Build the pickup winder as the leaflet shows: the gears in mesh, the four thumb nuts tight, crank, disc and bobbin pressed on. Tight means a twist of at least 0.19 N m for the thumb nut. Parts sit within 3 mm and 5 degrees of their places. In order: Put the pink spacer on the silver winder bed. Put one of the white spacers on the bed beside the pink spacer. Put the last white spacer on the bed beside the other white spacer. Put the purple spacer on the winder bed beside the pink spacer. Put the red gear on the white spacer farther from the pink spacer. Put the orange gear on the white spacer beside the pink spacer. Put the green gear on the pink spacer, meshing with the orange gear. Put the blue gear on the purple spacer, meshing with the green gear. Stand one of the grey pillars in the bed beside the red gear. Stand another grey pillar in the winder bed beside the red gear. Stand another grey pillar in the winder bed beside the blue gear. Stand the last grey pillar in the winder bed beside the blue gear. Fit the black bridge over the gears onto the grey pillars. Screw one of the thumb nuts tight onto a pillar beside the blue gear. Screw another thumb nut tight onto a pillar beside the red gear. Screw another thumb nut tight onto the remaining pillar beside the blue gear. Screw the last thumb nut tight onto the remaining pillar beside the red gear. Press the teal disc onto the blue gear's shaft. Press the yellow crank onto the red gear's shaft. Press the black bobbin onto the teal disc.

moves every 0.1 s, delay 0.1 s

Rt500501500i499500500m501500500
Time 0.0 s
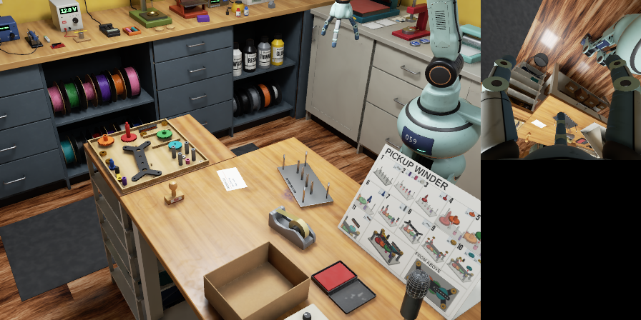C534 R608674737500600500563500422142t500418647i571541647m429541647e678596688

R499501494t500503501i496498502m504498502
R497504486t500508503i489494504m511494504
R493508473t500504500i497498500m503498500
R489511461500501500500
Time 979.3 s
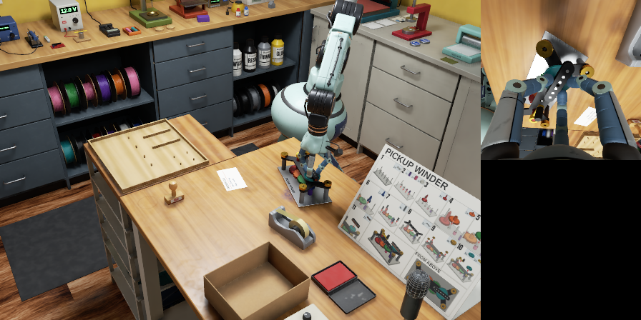C534 R564728571497600498403496478024t500477646i515511645m485511645e592623644

R500496500
R500492500
R500490500i501500500m499500500
R500490500t500504500i500498501m500498502
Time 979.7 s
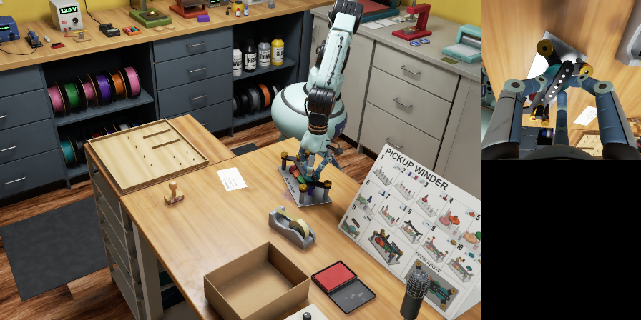C534 R564727571497600497403496478026t500477646i516511645m484511645e592623645

R500493500
R501497500t500509500i499498501m502497501
R501499500t500504500i497498500m503497500
R501499500t500504500i497498500m504497500
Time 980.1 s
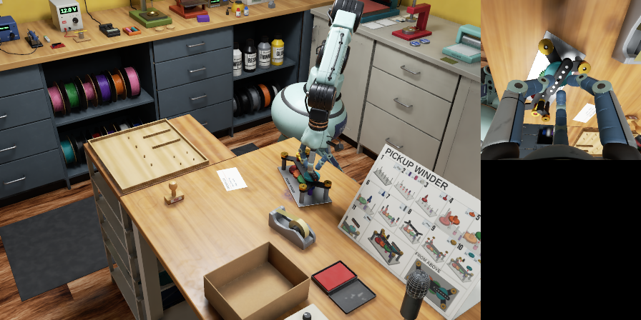C534 R564724571497600497403496478021t500482646i516510646m484510646e592622646

R501498500t500504500i497498500m504498500
Ri497498500m504498500
Rt500504500i497498500m504498500
Rt500504500i496498500m504498500
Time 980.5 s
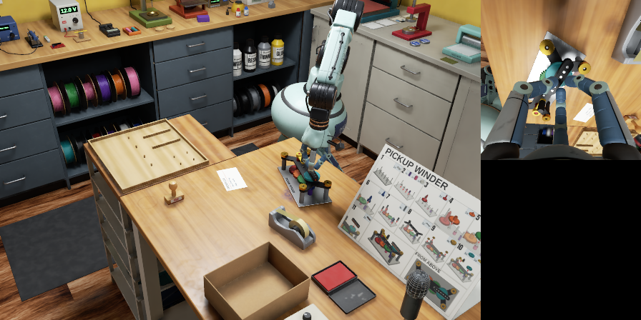C534 R565723571497600497403496478011t500488646i513507646m489506646e593621646

R500500501t500504500i501500500m504498500
Rt500504500m504498500
Rt500504500m504497500
Rt500501500i499500500m501499499
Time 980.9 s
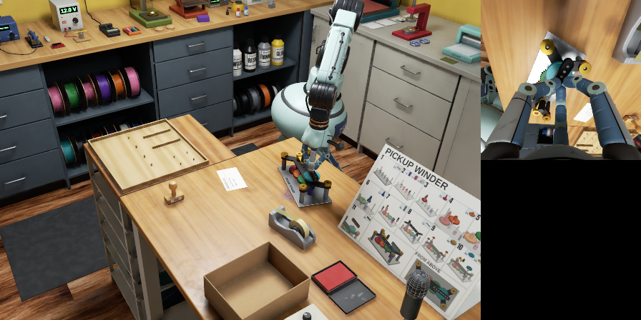C534 R565723572497600498403496478004t500492647i512507646m493505647e593621646

Rt500507496i490494495m509494494
Rt500515491i479488488m520488486
Rt500522485i472484479m528483476
Rt500523484i474485479m528483474
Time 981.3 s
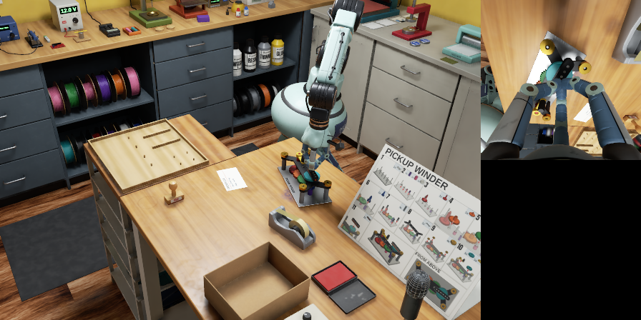C534 R565723572497600498403496478000t500494646i507504644m495504646e593621646

Rt500502501i500500503m501498501
R501501499
R501503499i499500502
R501504499i496498499m503497498
R501503499t500514493i485492491m516490489
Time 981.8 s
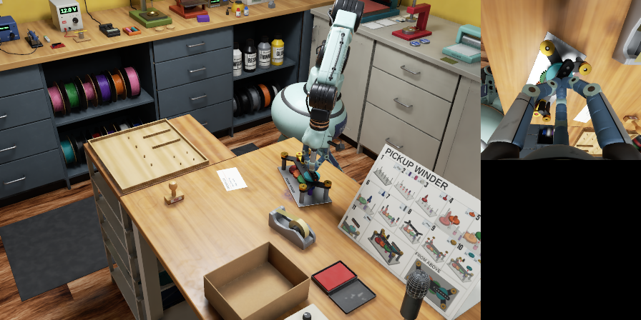C534 R565724571497600498403496478000t500493648i508504647m494505648e593622646

R500503500t500522486i476486481m526484479
R500503500t500526482i471484475m531481473
R500503500m531481473
R501502500t500526481i471483474m531480471
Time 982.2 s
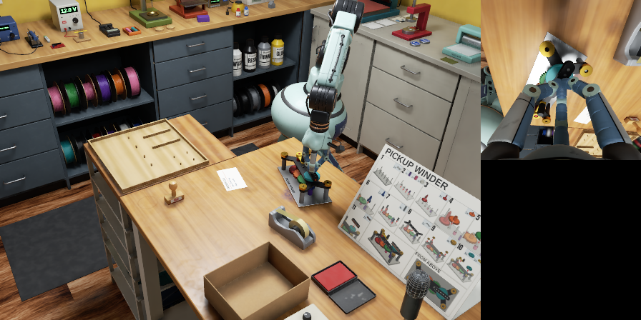C534 R565725571497600497403496478000t500495647i506504646m496504647e593622645

R501504500t500526482
R500505499
R500506500
R500508500
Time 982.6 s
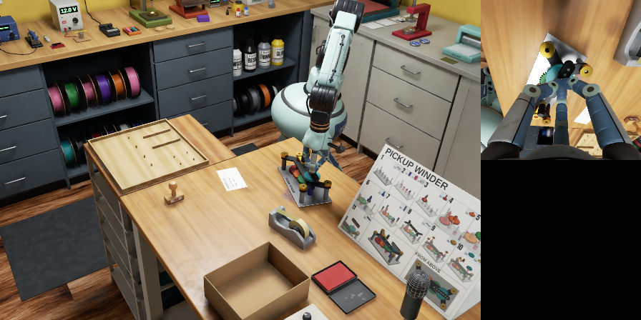C534 R565725571497600497403496478000t500495647i506503646m496504647e593622645

R500509500
R499510500
hold
hold
R500510500
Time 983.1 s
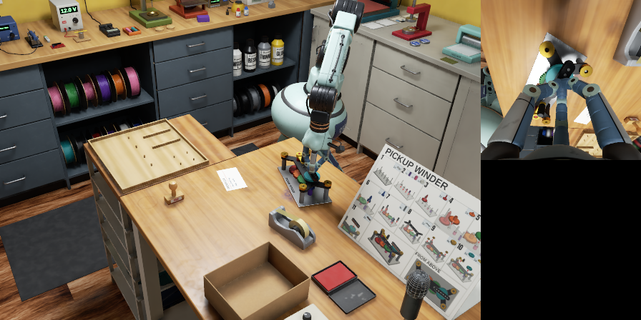C534 R565725571497600497403496478000t500496647i506504646m496504647e593622645

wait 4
R500512500
R500513500
Rt500525482
R500513500
hold
hold
R500510500
R500506500
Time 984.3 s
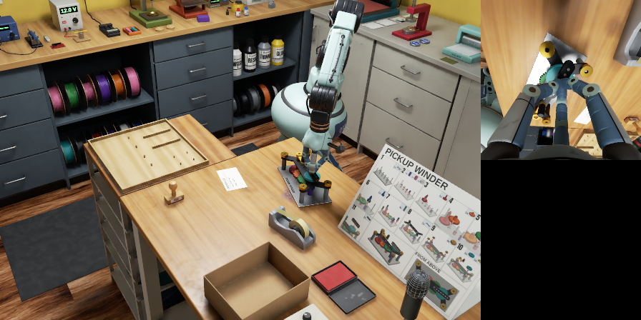C534 R565725571497600497403496478000t500495647i506503646m496504647e593622645

R500503500
R500498500
R500489500
R500479501i471483475m530481473
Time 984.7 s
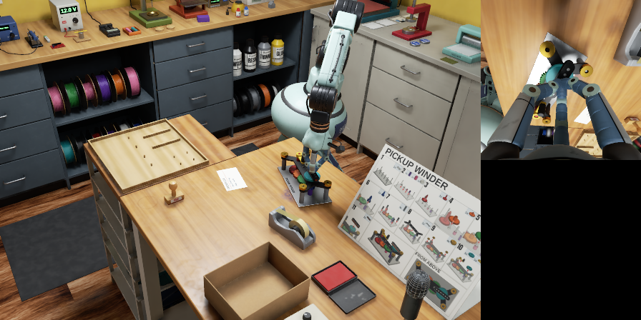C534 R565725571497600498403496478000t500495647i506503646m496504647e593622646

R501474504t500517488i479488483m522486481
R501472507t500504496i492495494m508494493
R501471508t500487499i512507500m486506499
R502472511t500492500i505504501m493503500
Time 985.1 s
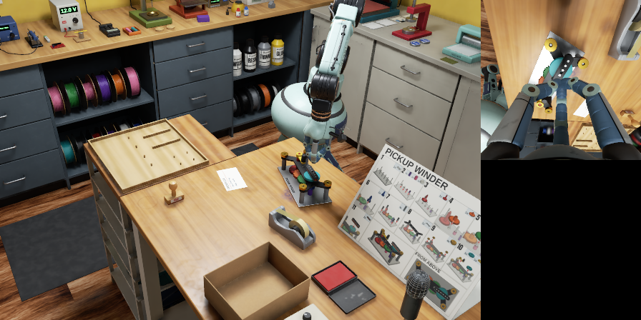C534 R566715573497600497403496478000t500494647i506503646m495504647e594618650

R505478523t500484501i513509502m486508501
R506485536t500493501i506504501m494503501
R507488543t500484500i514508500m486508500
R507488545t500496500i505502500m495503500
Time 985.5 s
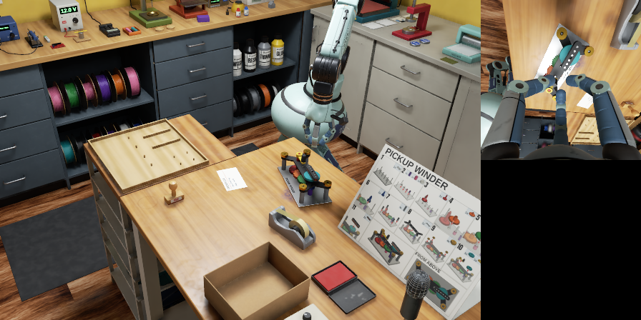C534 R567705583497600497403496478024t500479647i517510647m483510647e597609660

R508487544t500487500i513507500m487507500
R507488541t500479500i519511500m481511500
R505492526t500468500i528516500m472516500
Rt500463500i532519500m467519500
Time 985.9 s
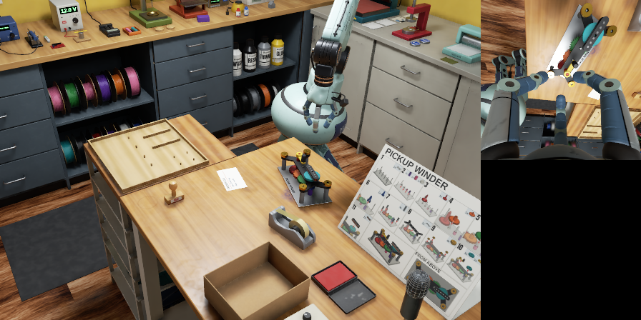C534 R571699603497600497403496478064t500459647i534520647m466520647e603599678

Rt500467500i532518500m468518500
Rt500478499i522513499m478513499
hold
Rt500496499
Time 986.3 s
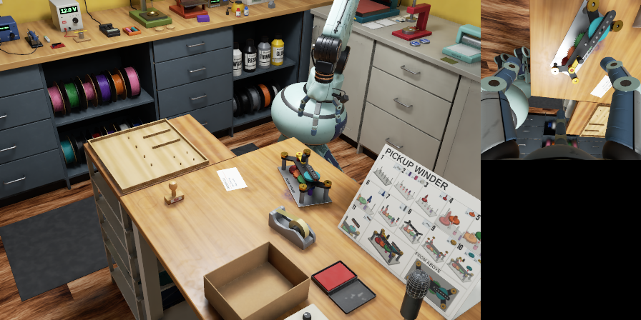C534 R571699604497600497403496478142t500420647i570540647m430540647e603599678

hold
hold
hold
hold
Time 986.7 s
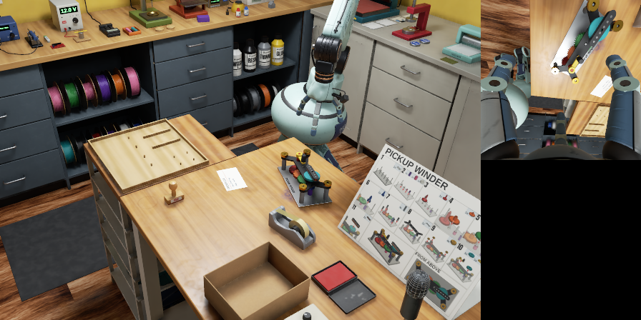C534 R571699604497600498403496478142t500418646i571541647m429541647e603599678

hold
hold
hold
hold
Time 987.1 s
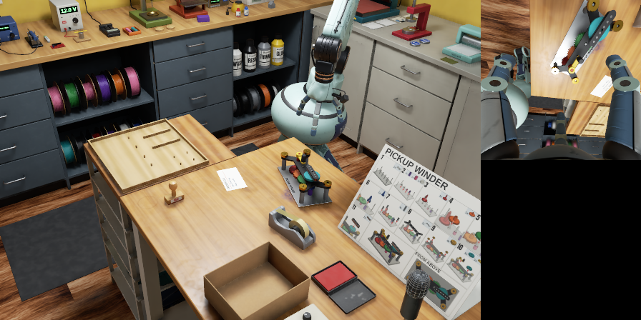C534 R571699604497600498403496478142t500418646i571541647m429541647e603599678

hold
hold
hold
hold
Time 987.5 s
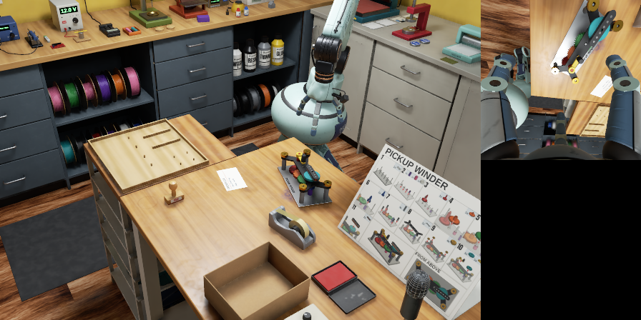C534 R571699604497600498403496478142t500418646i571541647m429541647e603599678

done
